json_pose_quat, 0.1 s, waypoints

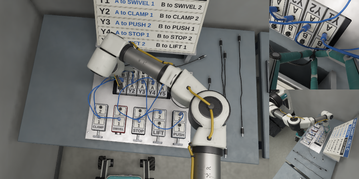R 652 -2 94, 27 -17 -95, 16 98 -13, 7, tips 0 -11 198, 7 5 198, -9 5 198. Base. Camera 310 -67 1083, 24 1 -97, 2 -100 -1
{"arm": {"position": [0.652, -0.002, 0.094], "rotation": [0.141, 0.069, 0.985, -0.075], "gripper": 0.007, "thumb": [0.000, -0.011, 0.198], "index": [0.007, 0.005, 0.198], "middle": [-0.009, 0.005, 0.198]}, "base": [0.000, 0.000, 0.000]}

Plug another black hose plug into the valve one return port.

{"arm": {"position": [0.652, -0.001, 0.091], "rotation": [0.140, 0.069, 0.985, -0.076], "gripper": 0.000, "thumb": [0.000, -0.002, 0.195], "index": [-0.004, -0.002, 0.193], "middle": [0.004, -0.002, 0.193]}}
